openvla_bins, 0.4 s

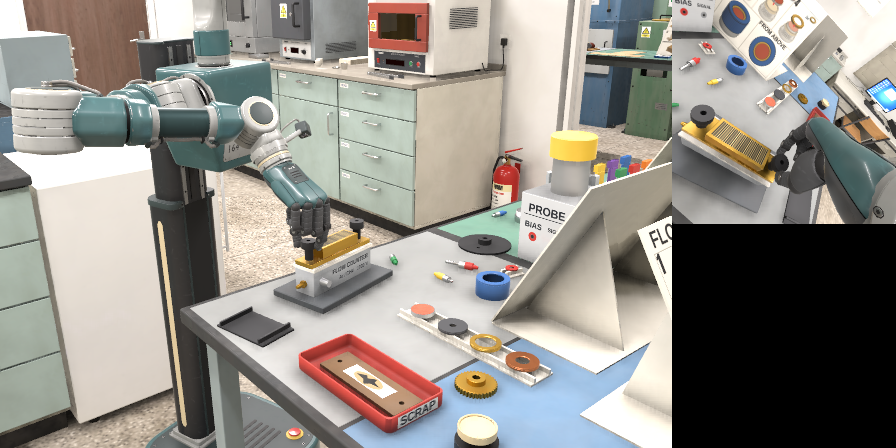R -46 29 1130, 2 94 34, 76 21 -62, 10, tips 8 28 125, 20 62 126, 7 45 69, -10 41 63, -21 40 56. Base. Camera 524, -2 -94 -34

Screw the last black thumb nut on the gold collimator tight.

128 128 128 128 128 128 38 128 117 129 126 138 130 128 128 128 128 128 128 128 128 128 128 128 128
